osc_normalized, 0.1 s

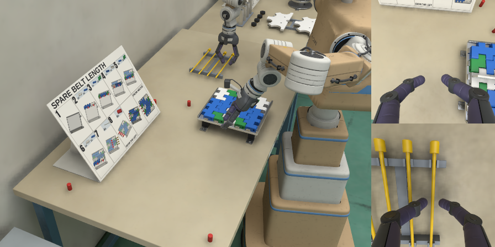R 401 -316 890, 0 0 -100, -95 30 0, 18, tips 0 -18 146, 0 17 147. L 387 289 1003, 49 -7 -87, -13 -99 0, 28, tips 0 22 146, 0 -22 146. Base. Camera 384 1375 1830, 10 -78 -61, -99 -12 0

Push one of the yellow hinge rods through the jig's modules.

[0.003, 0.000, -0.006, 0.000, 0.000, 0.000, 0.71, 0.000, 0.000, 0.000, 0.000, 0.000, 0.000, 0.000, 0.000, 0.000, 0.000, 0.000, 0.000, 0.56, 0.000, 0.000, 0.000, 0.000, 0.000, 0.000, 0.000, 0.000, 0.000]
